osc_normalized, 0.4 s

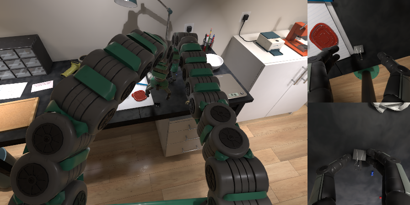R 872 -167 19, 6 10 -99, 96 26 9, 35, tips 0 -26 145, 12 25 147, -12 25 147. L 675 -71 65, 14 3 -99, -29 -95 -7, 93, tips 0 56 145, 12 -55 147, -12 -55 147. Camera 28 -5 739, 66 -4 -75, -6 -100 0

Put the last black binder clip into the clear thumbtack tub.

[0.001, 0.009, 0.000, 0.000, 0.000, 0.000, 0.62, 0.000, 0.025, 0.002, 0.000, -0.018, -0.001, 0.000, -0.020, 0.000, -0.005, 0.006, -0.076, 0.000, 0.000, 0.000, 0.00, 0.000, -0.043, 0.000, 0.000, 0.093, 0.000, 0.000, 0.096, 0.000]
